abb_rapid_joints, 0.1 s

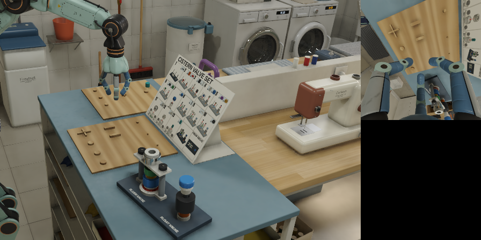R joints 34 36 65 4 74 8, 502 -334 213, 0 0 -100, 73 -68 0, 39, tips 0 -27 146, 24 14 146, -24 14 147. Torso joints 300. Base. Camera 122 -1732 902, 37 80 -48, 92 -39 6
MoveAbsJ [34.0,36.0,65.3,3.5,73.6,8.3], vmax, fine, tool0;
g_MoveTo 39.3;
Set_thumb [0.0,-27.5,146.2];
Set_index [24.1,13.8,146.4];
Set_middle [-24.1,13.7,146.7];
Set_torso [300.4];
Set_base [0.0,0.0,0.0];

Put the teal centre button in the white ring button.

MoveAbsJ [34.1,36.1,65.1,3.6,73.7,8.3], vmax, fine, tool0;
g_MoveTo 39.8;
Set_thumb [0.0,-27.5,146.1];
Set_index [24.3,13.6,146.1];
Set_middle [-24.1,13.9,147.3];
Set_base [-0.9,35.8,0.0];
